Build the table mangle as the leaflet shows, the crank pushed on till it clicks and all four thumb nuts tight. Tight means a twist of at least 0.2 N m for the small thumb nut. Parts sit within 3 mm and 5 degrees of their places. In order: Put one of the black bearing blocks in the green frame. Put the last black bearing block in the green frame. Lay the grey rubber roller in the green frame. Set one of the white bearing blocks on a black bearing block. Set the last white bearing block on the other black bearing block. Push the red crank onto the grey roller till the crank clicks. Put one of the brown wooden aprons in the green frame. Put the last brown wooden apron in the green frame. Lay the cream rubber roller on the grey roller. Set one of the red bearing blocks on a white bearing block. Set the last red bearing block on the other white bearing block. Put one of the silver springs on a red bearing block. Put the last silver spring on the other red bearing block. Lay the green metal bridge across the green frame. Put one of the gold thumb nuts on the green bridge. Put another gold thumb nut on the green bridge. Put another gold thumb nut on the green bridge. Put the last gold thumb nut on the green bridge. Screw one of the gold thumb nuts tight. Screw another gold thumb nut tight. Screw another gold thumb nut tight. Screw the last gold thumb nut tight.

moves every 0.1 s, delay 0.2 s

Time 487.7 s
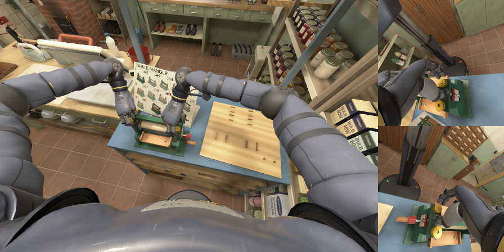C559 R483631329499600500468500405035t515522624i524572626m506572626r490540566l479539560e554572314 L427631342500600500456500590035t514478625i523428625m506428625r490459566l479461560e383560301

L501499500
L502499501501499500500
hold
hold
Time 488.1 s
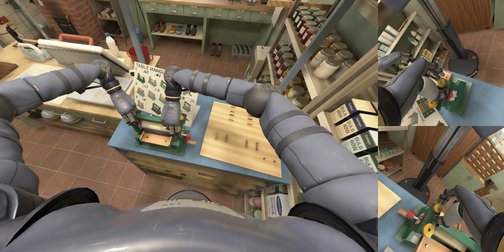C559 R483631329500600500487500401035t515522624i524572626m506572626r490540566l479539560e548571314 L427630342500600500439500579035t514478625i523428625m506428625r490459566l479461560e380559298

hold
Rt500503500i500496500m500496500 Lt501496500i500503500m500503500
Rt500505500i500494500m500494500 Lt501495500i500504500m500505500
Ri500494500 Lt500495500i500504500m500505500
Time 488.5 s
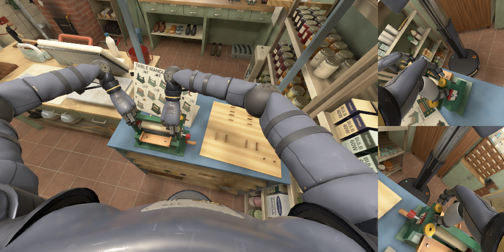C559 R483631329500600500486500401034t515522624i524571626m506571626r490540566l479539560e548571314 L427630342501600501439500579034t515478625i523429625m506429625r490459566l479461560e380559298

Rt500505500i500494500m500494500 Lt500495500i500504500m500505500
Rt500504500i500494500m500494500 Lt500495500i500504500m500505500
Rt500504500i500494500m500494500 Lt500495500i500504500m500505500
Rt501500500i500497500m500499500 Lt500496500i500505500m500500499
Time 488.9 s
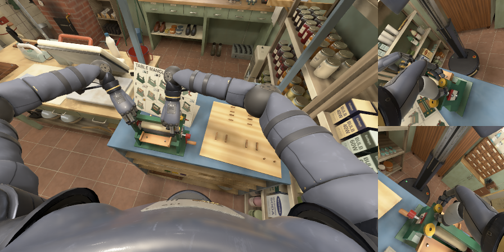C559 R483631329500600500486500401021t515528625i524564626m506564626r490540566l479539560e548571314 L427630342500600501439500579023t515471625i523434625m506434626r490459566l479461560e380559298

Rt501513496i499493497m500495497r500500499l500500499 Lt500501500i500505500m500499499
Rt503527490i498487495m500489494r500500497l500500497 Lt500494498i500502499m500504498
Rt504537484i497481492m499483491 Lt502481494i499507498m500511497r500500498l500499498
R500499500500502500500t504534485r500500497l501500497 L500500500500502500500t503472490i498512496m499515495r500500497l501500497
R501499499500516500500t504532486m499484493r500500497l501501497 L500500500500517500500t502474490i498512496l501499497
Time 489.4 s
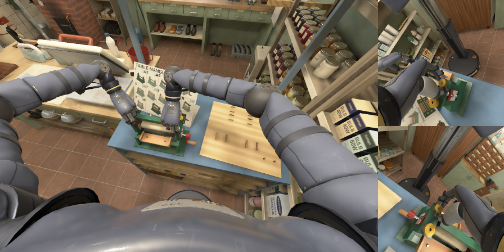C559 R483631329500600500486500401017t515530624i525562626m506562625r490540565l479539558e548571314 L427630342500600501439500579020t515470624i524436625m506434625r490459566l479461560e380559298

R501500499500533500500t503526490i496484494m501489495r500500497e533504499 L500500499500534500500i498512496r500500497l501499497
R501500499500541501500t504530488i495483494r500500497l500500498 L501500499500541501500t501473489i498512495m501517493r500500497
R501500499501543501500t506533486i495482493m501487494r500500497l500500498 L501499499500542501500t499470487i498514495m501517493l500500498e518496517
R500500499500543500500t510533485i494481493m500484493l500500498 L499499498500543500500t496467484i497516493m501517492r500500497l500500498
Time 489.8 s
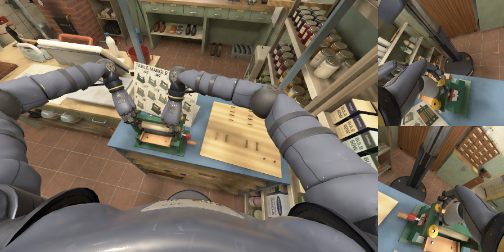C559 R483631329500600500455500411014t512531624i526561625m505560624r490540561l479540555e560573313 L427631342501600501469500595015t520467624i524438625m504436625r490459562l479460556e386560303

R498500500500543500500t514532486m499482492r500501497l500501498e538499492 L497500499500543500500t493467484l500500498
R499500500501543500500t518532486m498481491 L499500499500543500500i498515494r500499497l500499498
R501499500501541500500t519532486m497483492l500501499 L501499499500541501500t491469485i499512496l500499498e508491507
R502499499500527501500t521532485i497482492r499501499l500501499 L503499499500526501500
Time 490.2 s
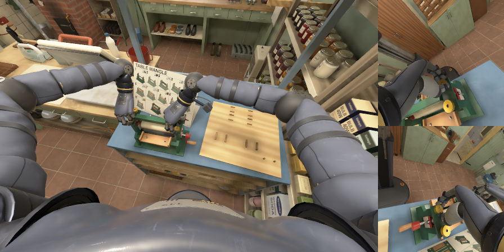C559 R483631329501600500410501457011t504534622i524560625m507560624r491541558l479540552e577573310 L427631342501600500534499594009t524465623i522442623m505438625r491459559l479460553e392558308

Rt521530486i497481491m499489495 L504499497500509500500t490472486i499504498m500516492r499499498l500499498
Ri497479490m501498499l500501499 L505499495t497471485i498508497m500519492l500499499
hold
Rt515524490i496482493m500498499 Lr499499500
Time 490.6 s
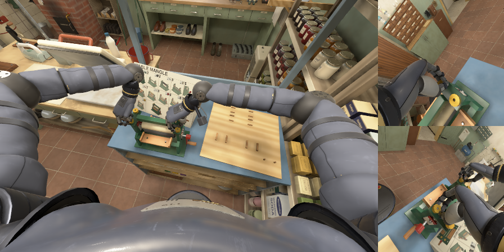C559 R483632329499600500401499488004t507537622i524561625m505551621r490541557l477541551e581572307 L426631342500600500562500579005t524461622i523446622m505436625r491459557l477458551e393556308

Rt506509498i496494498m499499500l501500500 Lt495480491i499503499m501514494r500500502l501501502
Rt499499500i497501500m499500500r500500501 Lt493499499i500492502m502503498r500501505l502502505
Rt500498500i499502500m500502500 L505499495t491515502i501483503m502494500r500501508l502501506
R502499494t501497500i499503500m500503500l501500500 Lt491518502i501482503m501492500r500501508l502502506
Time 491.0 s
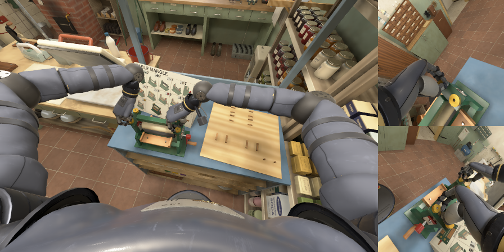C559 R483632329499600500401499488005t506536622i525561626m505552621r490541556l477542551e582572308 L426631342500600500562500579005t524461622i523446623m505436625r490459557l477459552e393556309

Rt502496500i500504500m500505500 Lt491517502m501494500
Rt506487501i500511499m500516502r500500502l500500501 Lt495509500l501501502
Rt509486502i500511499m501520503l501498503
Rt507490502i500507500m502521504r500499506l501498506 Lt500501500l500500501
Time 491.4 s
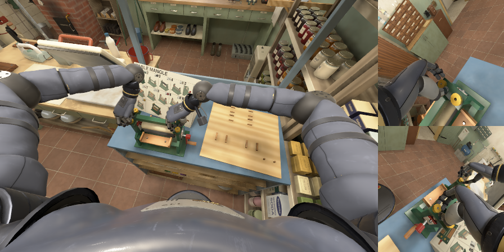C559 R483631330499600501401499488013t506532622i524566626m505556622r490541557l477542551e581572308 L427631342500600500562500579033t516477624i524429625m506429625r490460566l479461559e393557309

Rt504497501i500500501m501509502r500499504l501499504
Rm501500501
R501500501500496500500i500498500m500496500r500500502l500500502 L501499501500496500500
R501499501500490500500 L501498500500489500500e499496500
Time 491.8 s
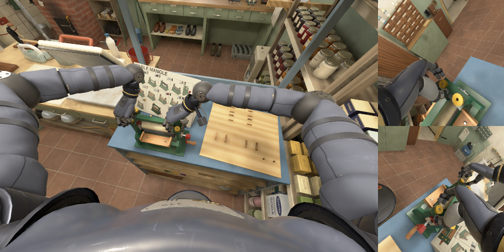C559 R483631329500600500401500487039t514521624i524574626m506576625r490540562l478540556e581572309 L427631342501600500561500579036t515479624i524428626m506428625r490460566l478461560e393557310

R500499500500478499500r500500502 L500499499500474500500
R500499500500466499500r500500502l501500501 L499499500500458500500
R498499500500461500500r500500502l501499502 L498500500500450500500
R498500500500461500500t501500500l501500501e465498508 L498501500500449499500e483504487
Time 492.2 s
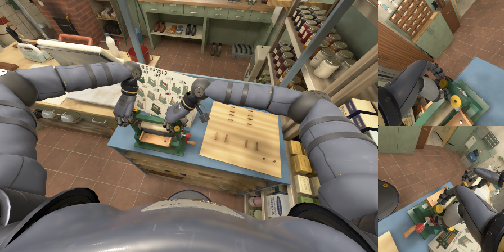C559 R483630329500600501407500463036t514522624i524572626m506572625r490540564l478540558e574573311 L427630342500600500535500593036t515479624i524428626m506428625r490460566l478461560e390556308

R499500500500460500500l500499501 L499500500500449499500
R500500500500460500500 L500499499500449500500
R500501500500461499500 L501501499500449500500
R500501500501462499500e461491503 L500501499500452499500e474498470
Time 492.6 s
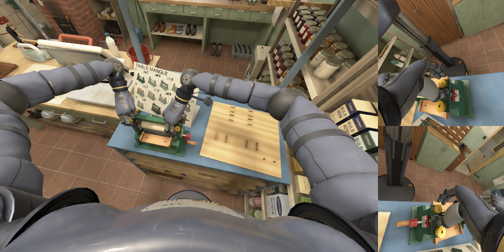C559 R483631329499600500445500416036t515522624i524572626m506572625r490540566l479539560e559573313 L427630342500600500459500591036t515479624i524428626m506428625r490460566l478461560e382559300

R500501500501475499500 L499501499500469499500
L500500500501489499500
R502500501500499500500
L503500500500500500500
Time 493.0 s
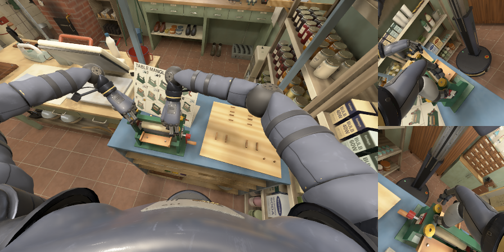C559 R483631329500600500487500401036t515522624i524572626m506572625r490540566l478539560e549571315 L427631342500600500416501554036t515479624i524428626m506428625r490460566l478461560e376558293

R501500500
Rt500502500i500496500m500497500 Lt500497500i500504500m500503500
Rt500504500i500494500m500495500 Lt500495500i500505500m500505500
Rm500495500 Li500506500
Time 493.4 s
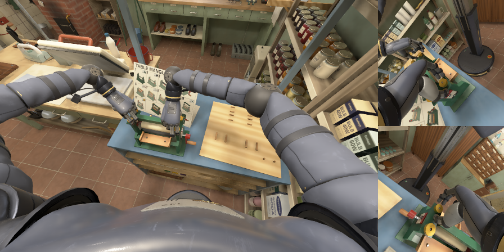C559 R483631329500600500487500401036t515522624i524572626m506572625r490540566l478539560e548571314 L427631342500600500416501554035t515479624i524428626m506428625r490460566l478461560e374558292

Rt500503500i500494500m500495500 Lt500496500i500506500m500505500
Rt500503500i500494500m500495500 Lt500497500i500506500m499500500
Rt500503500i500494500m500495500 Lt500497500i500506500m500499500
R500500500t500503500m500495500 Lt500496500i500506500m500499500
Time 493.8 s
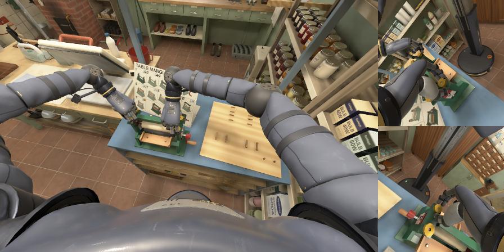C559 R483631329500600500487500401025t515526624i524565626m506566625r490540566l478539560e548571314 L427631342501600500416501554024t515473624i524436626m506433625r490460566l478461560e375558292

Rt500504500i499500499m500495500 Lt500496500i500501499
Rt500505499i499495499m500498499 Lt500496500
Rt501518494i498489496m499492496r500500498l501501498 L500500501t500501500i499502499
Rt502525491i498484495m499489494r500500497 Lt500492497i498509498m500505498r500500499l501500499
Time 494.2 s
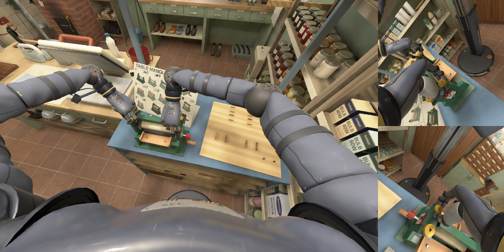C559 R483631329500600500487500401020t515527624i524563626m506562626r490540566l478539560e548571315 L427631342501600500416501554020t515470624i524438626m506432625r490460566l478461560e375558292

Rl501501497 Lt501485495i498513497m500509497r500500497l501500497
R500500500500502500500t502524492i497485495m500488495r500500497l501500497 L500499501500503500500t501483495
R500500500500516500500t502527490i496483494m500486494r500500497 L500500501501521500500t502480493i498514495m499509496r500500497l501500497
R500500500500533500500t502531487i496482493m500485493r500500497l500500498e533505499 L500500501501542500500t502477491i497515494m499510496r500500497l501500497
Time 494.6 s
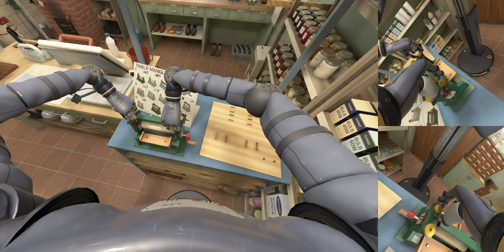C559 R483631329500600500486500401017t516529624i525561626m506561625r490540563l479540557e549571315 L427631342501600500416501555016t515468624i524440626m506434625r490460564l479461558e375559293

R501501501500541500500t504533486i496482493m499485493r500500497l500500498 L501500501500552501500t502475489i496517493m499511495e528499531
R500500501500543501500t507534485i496482493m499484492l500500498 L502499501500554501500t500472488i496516494m500513495r500500497l500500498
R499500501500543501500t511533486m498482491r500501497l500501498 L501499501500555500500t497470486i496518493m501513495r500500497l500500498e524495522
R498500502501544501500t516532486i497484493l500501498 L500499501500555500500t493471486i497519492l500500498
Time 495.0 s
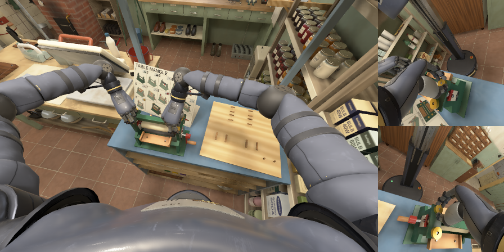C559 R483631329501600500441501419015t508531623i524559625m507562625r491540560l479540554e565573313 L427631342501600501464500593012t522465623i524441625m505437624r491460561l480461555e385559304

R498500503501544501500 L503499501500555500500t496471486i497519492m500513494r500499497l500499498
R501500502500541501500t521532486i497484493m500484492r499501499l500501498e529491494 L505500501500552501500t495478489m500514494e511492511
R503499499500527501500i495482492m501489495r499501499 L506500501500534501500
Rt522530486m501490495 L506499500500513500500i495516493m500512495r499499499l500499499
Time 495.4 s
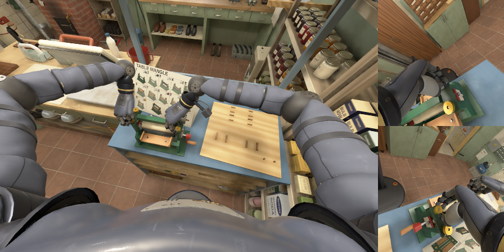C559 R484631329500600500404500472009t504533622i526558625m504556623r491541557l479541552e581572309 L427631342501600500544499590000t525452618i524448624m506440623r491460558l479460552e393556309

Rt523529487i494480491m500489494r500501499 Lt494483491m499512495
Li494519492m499512495r499499499l500499499
Rt517524491i498483493m500492496 L506499500t495483492i495519492
Rt507509498i503491497m500499500 Lt495492497i496513495m500508497r500500501l500500501
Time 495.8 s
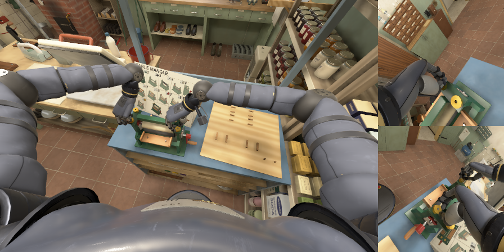C559 R484631329499600500401499487007t506535622i520560625m505554622r490542556l478541551e582571309 L427631341500600499561500579000t526450618i525444626m506442623r490459557l479459551e394555309

Rt498499500i504499500m501504502r499500500l501500500 Lt491513504i495505496m500497500r500501505l502501504
R503500494t498497499i501500499m500506502 Lt492530507i499489499m500488502r500502505l501502507
R502500494t499496500i501502500m500507502 L504500500t493532508i500488500m500486502r500501507
Rt500495500i501502500m501508502 Lt492538509i500489500m500488502
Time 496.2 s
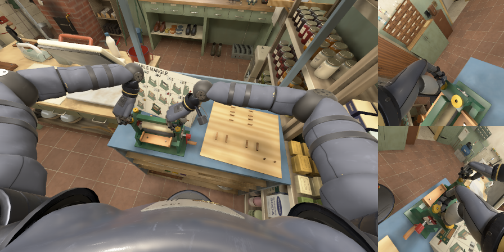C559 R484631330499600501401499488008t505535622i523562626m505553622r490542556l478541551e582571309 L427630341500600500561500579000t522447616i525440626m506440623r490459559l478460553e393555309

Rt504489502i501510500m501517503r500500502l500500501 L503504499t493537507i499495500m500495501l500500502
Rt507491502i500510499m502520503r500498506l501498505 Lt492538505m500499500r500500502l501500502
Rt508493502i500508499m502521503r500500505l501499504 Lt491542505m500501500
Rt506497501i500502499m500506501r500499503l501498506 Lt491542504
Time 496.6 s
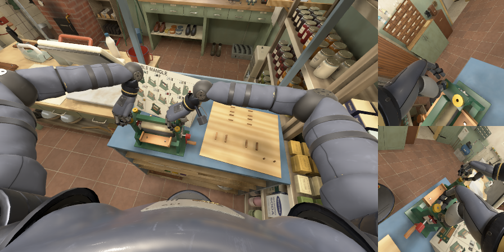C559 R483631329499600500401499488025t507527622i524569626m506564624r490542557l478541551e581571309 L426629342500600500561500579017t520459619i524428626m506427625r490460565l478461559e392555310

Ri500499500m500498500r500500502 Lt491539502
Rt502499501i500498500r500500502l500499504 L503504503499496500500t498505500
Rm500497500r500500502 L503499501500489500500t496496500
R501496498r500500503 L502498498500473500500t496491500
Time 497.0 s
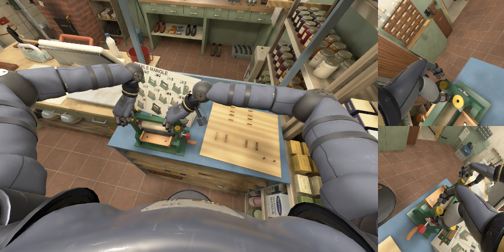C559 R483631329500600500401500487037t514522624i524573625m507574625r490541562l478539558e581571309 L427631342500600500560500580052t516495625i524428626m506428625r490460566l479461560e392555309

R501492498 L501498497500457500500t498490500
R500491500 L499499499500449500500t501490500e486503488
R499491501 L498501501500447499500t503492500
R500491501 L498502501500447499500
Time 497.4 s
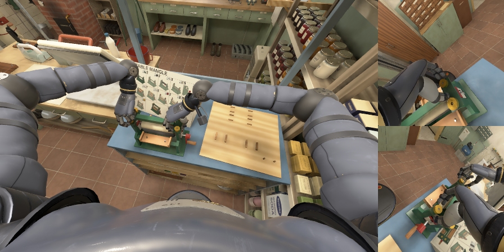C559 R483629329500600500401500487036t515521625i524572625m507572625r490541565l478539559e581570310 L427630342500600500515500599043t512485625i524428626m506428625r490460566l479461560e389558308

R500491500 L499502499500449500500e476502477
R500494499 L500500498500467500500
hold
hold
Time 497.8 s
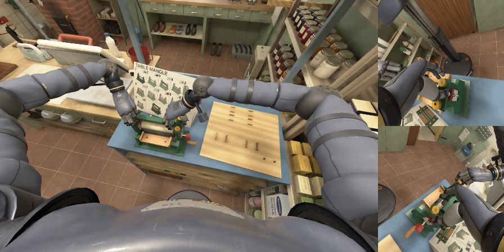C559 R483625329500600500401500487036t515521625i524572625m507572625r490541566l478539559e582568310 L427631342500600500443500582036t515479625i524428626m506428625r490460566l479461560e381559299

L501500501500500499500
hold
hold
hold
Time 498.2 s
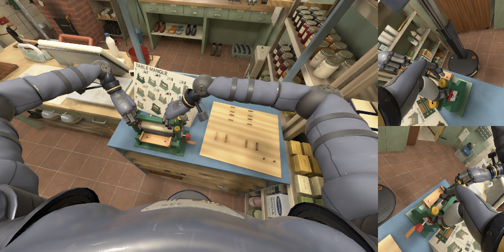C559 R483625329500600500401500487036t515521625i524572625m507572625r490541566l478539559e581568310 L427631342501600500440501580036t515479625i524428626m506428625r490460566l479461560e380559298

hold
R501500499
hold
hold
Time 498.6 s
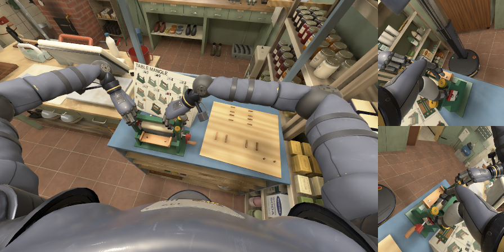C559 R483625329500600500401500487036t515521625i524572625m507572625r490541566l478539559e582568310 L427631342501600500440501580036t515479625i524428626m506428625r490460566l479461560e381559299

hold
hold
Lt500494500i500507500m500505500
hold
